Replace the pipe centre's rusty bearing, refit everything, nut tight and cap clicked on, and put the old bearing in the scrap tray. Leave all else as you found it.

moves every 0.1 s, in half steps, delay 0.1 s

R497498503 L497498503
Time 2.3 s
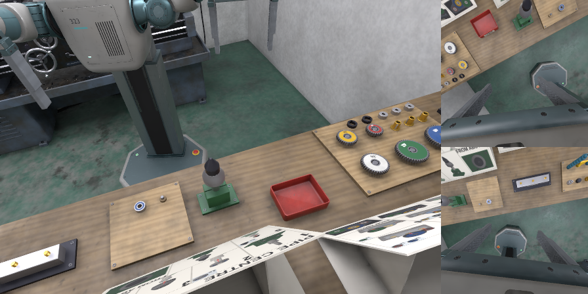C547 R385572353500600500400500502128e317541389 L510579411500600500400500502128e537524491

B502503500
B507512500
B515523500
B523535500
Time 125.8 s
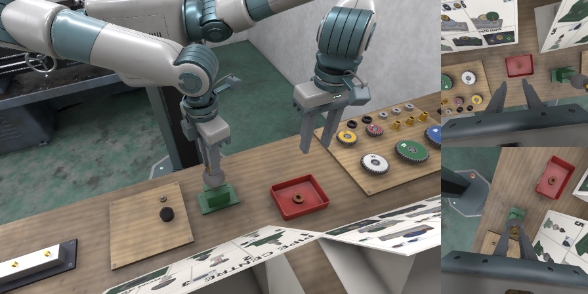C547 R486621344500600500552500415024e405533366 L547611349500600500404500471043e584535425

hold
hold
R497496503500532500500
R497496503500562500500
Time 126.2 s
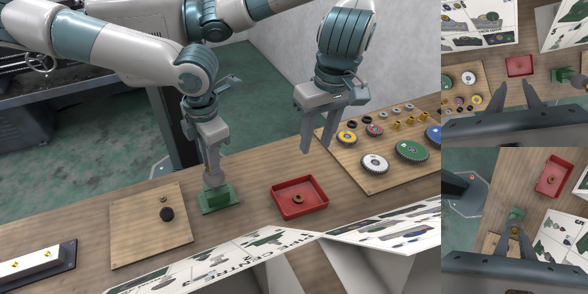C547 R486621344500600500551499414023e405532367 L547611349500600500404500471043e584535425

R497496503500584500500
R497496503500586500500
R498496504500564500500
hold
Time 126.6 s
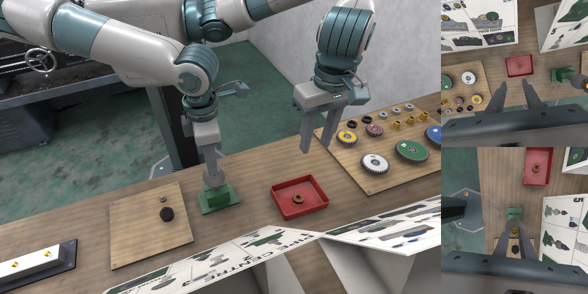C547 R485621344500600499514500401024e406530368 L547611349500600500404500471043e584535425

hold
hold
hold
hold
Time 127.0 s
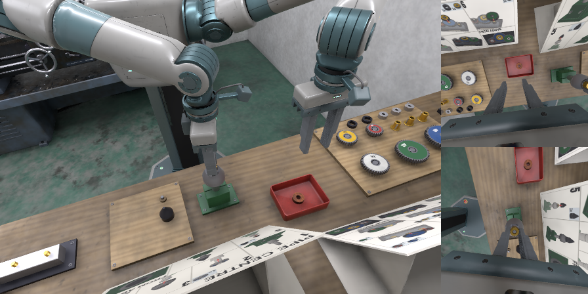C547 R486621344500600500504500400023e407529369 L547611349500600500404500471043e584535425

R497496503500502500514
hold
hold
hold
R497498500500498500500
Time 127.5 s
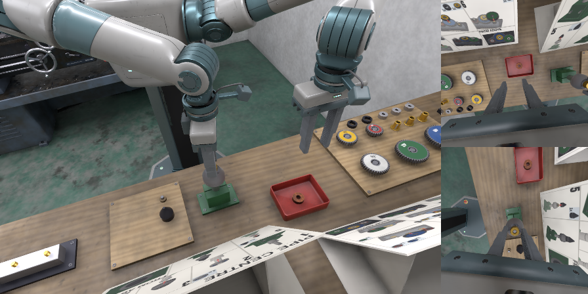C547 R486620344500600500503500400037e407529369 L547611349500600500404500471043e584535425

R497486500500492500500
R494472500499482499500
R483460496499472499500
R465460491500462497521
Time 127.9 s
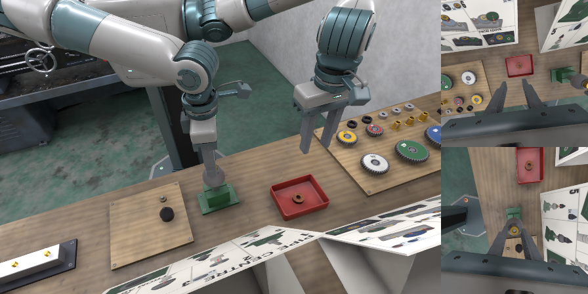C547 R485618344500600499508499400037e407528369 L547611349500600500404500471043e584535425

R441474483501456499500
R419494476501454499500
R406514472500454500500
R401532469500454500500
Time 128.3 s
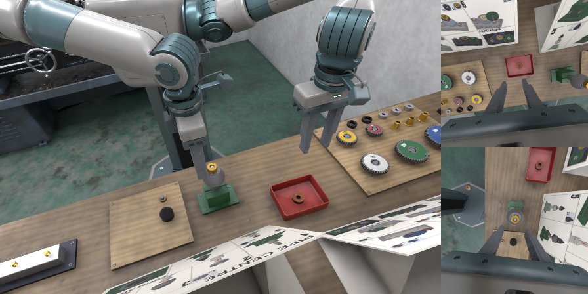C547 R477615341501600500530500405058e399527367 L547611349500600500404500471043e584535425

R401546469500454500500
R404556469501454501500
R408566470501454501500
R416574474499454501500
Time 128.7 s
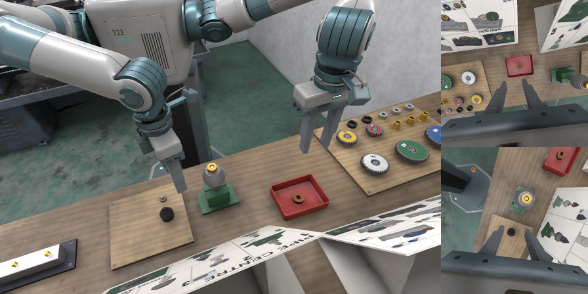C547 R464621336501600500550500413058e385530362 L547611349500600500404500471043e584535425

R430580480499454501500
R447578486499454501500
R466566493500460500500
R483552496500468500500
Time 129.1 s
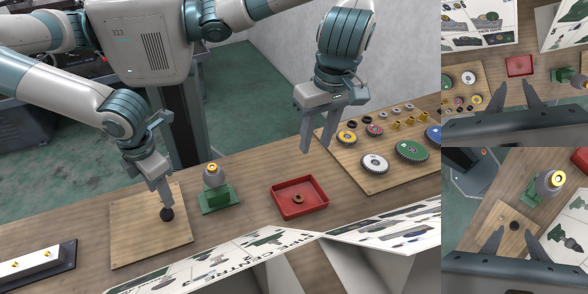C547 R452634332500600500571500430058e376538358 L547611349500600500404500471043e584535425

R493532498500480500500
R497518500
hold
hold
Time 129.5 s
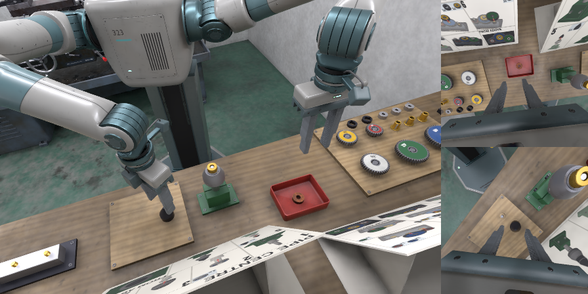C547 R451639332500600500579500438058e374543357 L547611349500600500404500471043e584535425

hold
hold
R500516500
R499534499
R499554496
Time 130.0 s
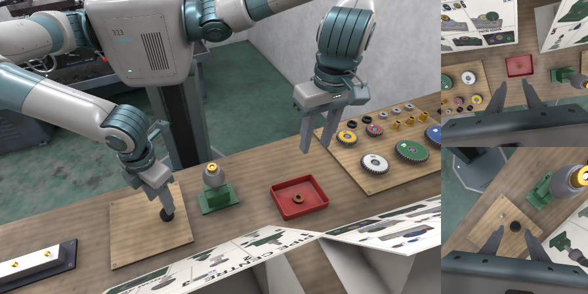C547 R451641331500600500579500439058e374543356 L547611349500600500404500471043e584535425

R499562496
R500560497
R500552500
R499534501
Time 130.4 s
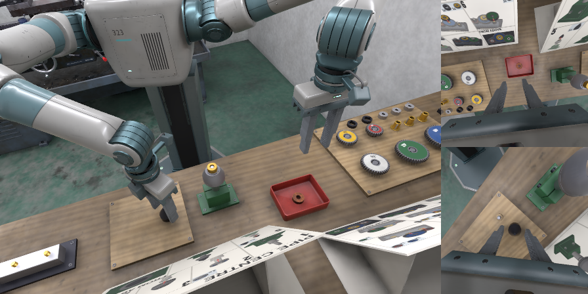C547 R451650331500600501579500439058e376549355 L547611349500600500404500471043e584535425

hold
hold
R499500501499500499460
R499498501499500499460
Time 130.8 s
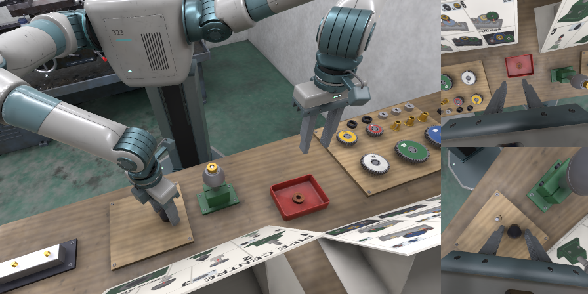C547 R451653331500600500579500439058e376551354 L547611349500600500404500471043e584535425

R499498501499500499460
R497498503500500500490
R497494503500500500490
R499482501500500500490
R500464503
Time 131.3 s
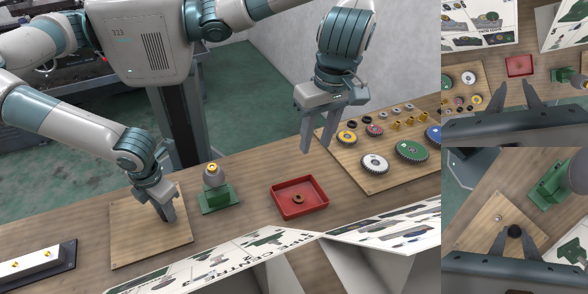C547 R451653331500600500579500439037e376551354 L547611349500600500404500471043e584535425

R500440503
R498426504
R498428504
R498440504
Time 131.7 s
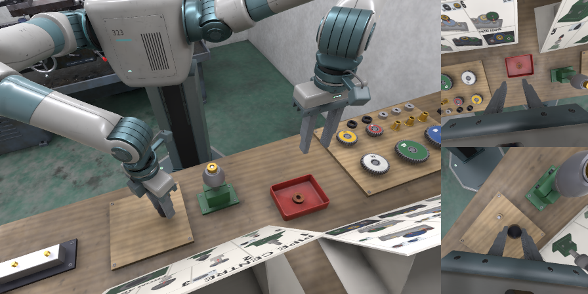C547 R451645330501600500579499438037e375547355 L547611349500600500404500471043e584535425

R498462504
hold
hold
hold
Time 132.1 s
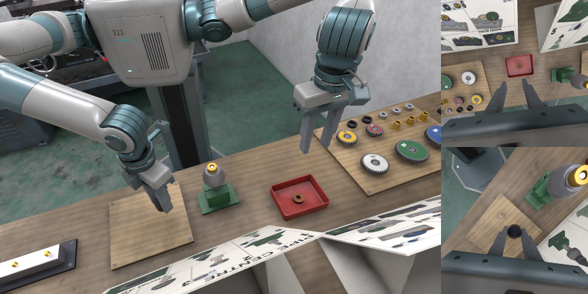C547 R451640331501600500579500439037e374543356 L547611349500600500404500471043e584535425

hold
R500478503499490501500
R504456504499480501500
R518426508499466501500
R533402513500456500500
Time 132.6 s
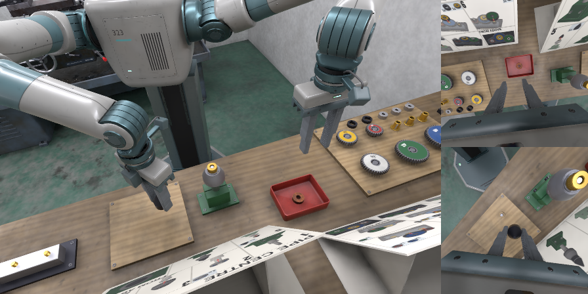C547 R452636331500600500582500443037e374542357 L547611349500600500404500471043e584535425

R556394522500450500500
R575396532500448500500
R594410541500448500500
R607424546500448500500
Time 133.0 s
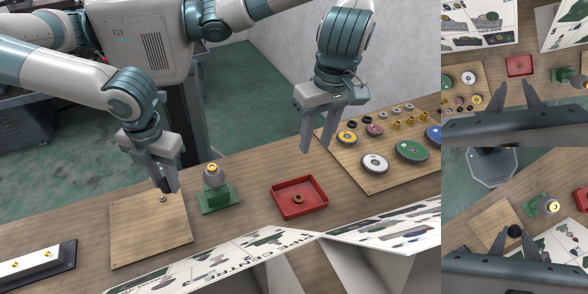C547 R460621334500600500594500466037e379537359 L547611349500600500404500471043e584535425

R612440549500446500500
R611454550500446500500
R594474544500446500500
R575492535500448500500
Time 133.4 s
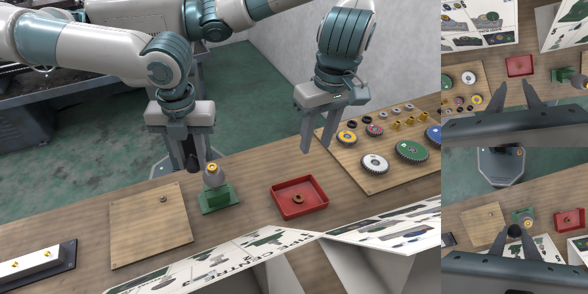C547 R477612341499600500600501494037e394535362 L547611349500600500404500471043e584535425

R547512522499454499500
R523524514499464499500
R508524506
R501516504500488500500
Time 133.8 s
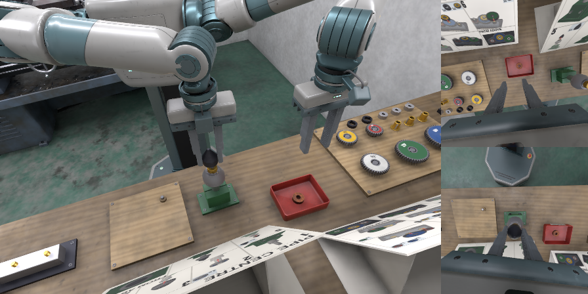C547 R485614344499600500599501517037e402537364 L547611349500600500404500471043e584535425

hold
hold
hold
R497498503
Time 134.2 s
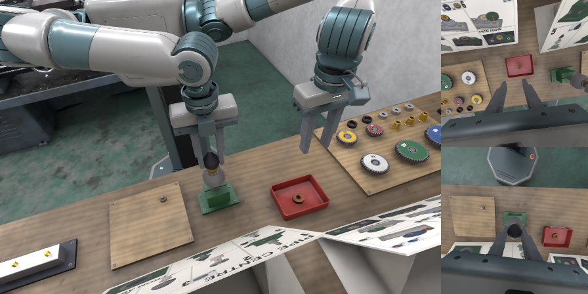C547 R486615344499600500598501521037e403539363 L547611349500600500404500471043e584535425

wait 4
R497500503500500497500
R497504500
R497510500
R497512500
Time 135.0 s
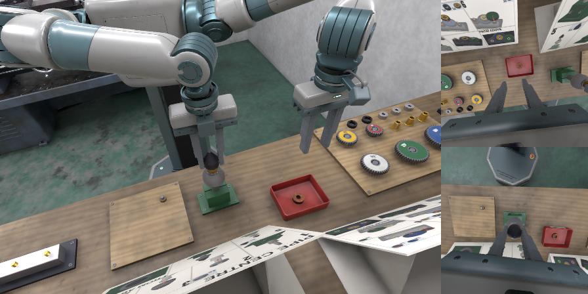C547 R485616344500600500598500521037e402539363 L547611349500600500404500471043e584535425

R497514503
R497512503
R497512503
R499512501
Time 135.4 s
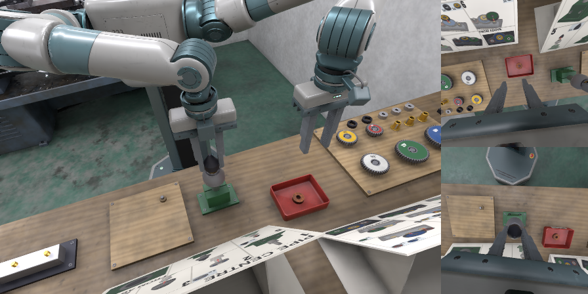C547 R485618344500600500598500521037e402541362 L547611349500600500404500471043e584535425

R499514501
R499514501
R497514503
R497514503
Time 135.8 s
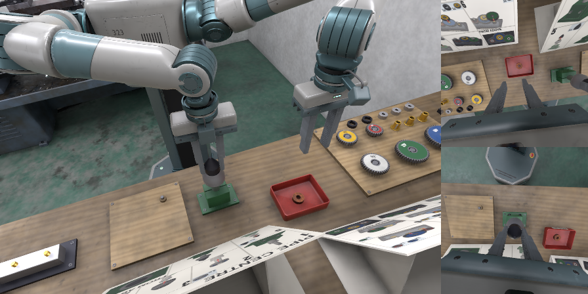C547 R486620344500600500598500521037e402542362 L547611349500600500404500471043e584535425

R497516503
R497520503
hold
hold
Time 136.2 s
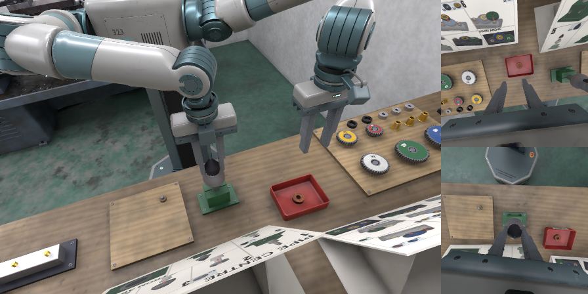C547 R486621344501600500598499520037e402542362 L547611349500600500404500471043e584535425

R499498501
hold
hold
hold
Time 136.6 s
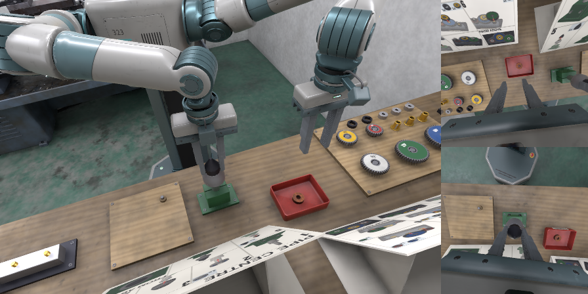C547 R486621344500600500598500520037e403542362 L547611349500600500404500471043e584535425

hold
hold
R496498501500500500516
hold
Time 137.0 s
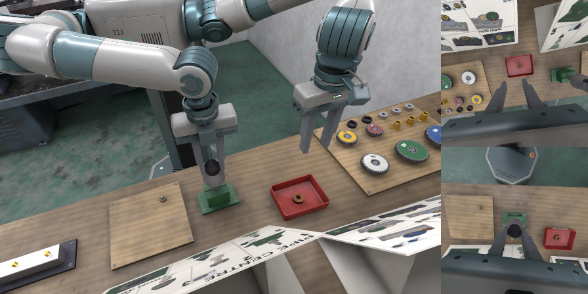C547 R486621344500600500598500520037e403542362 L547611349500600500404500471043e584535425

hold
R497498503
R498490504
R498472504
R497444503
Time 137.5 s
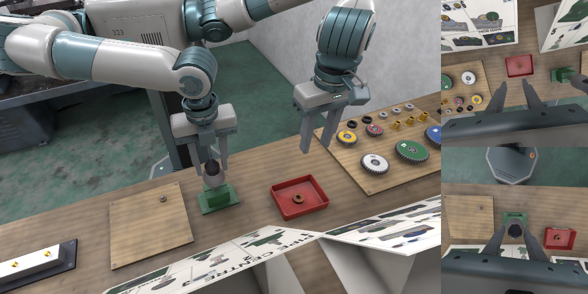C547 R485621343500600500598500520053e402542362 L547611349500600500404500471043e584535425

R493412504
R478392506
R455386514
R430396518
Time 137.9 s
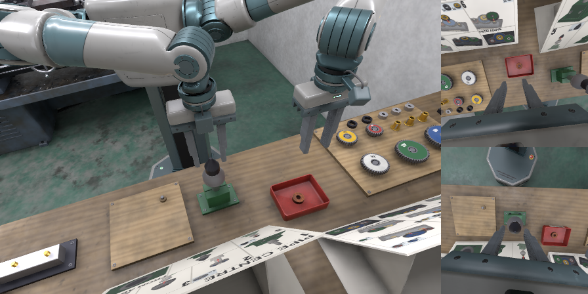C547 R485613344500600500598500520053e401537364 L547611349500600500404500471043e584535425

R410414523
R408436524
R418456523
R440472517
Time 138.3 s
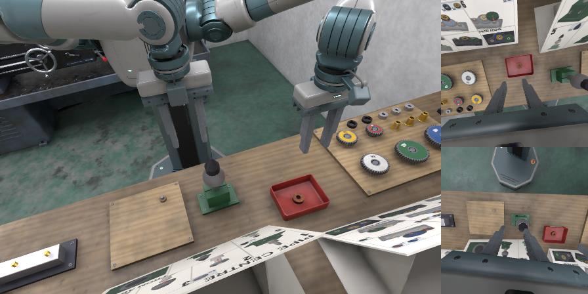C547 R474597346501600500598500521053e389527364 L547611349500600500404500471043e584535425

R464484511
hold
R493496504
hold
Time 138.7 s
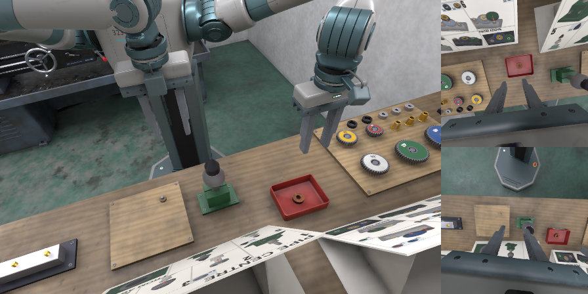C547 R467594348500600500598500520053e382525365 L547611349500600500404500471043e584535425

hold
hold
hold
hold
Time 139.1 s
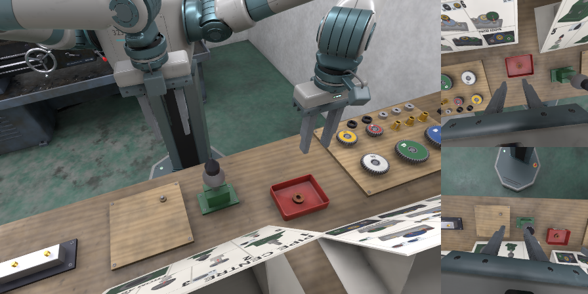C547 R466593348500600500598500520053e382525365 L547611349500600500404500471043e584535425

hold
hold
hold
hold
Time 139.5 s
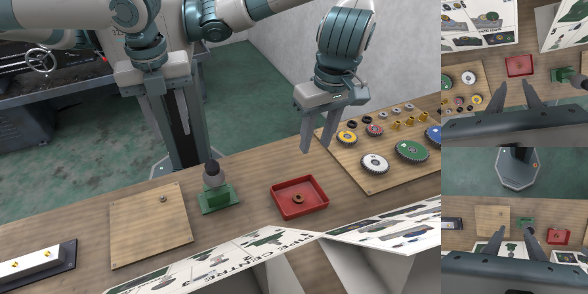C547 R466593348500600500598500520053e382525365 L547611349500600500404500471043e584535425

done
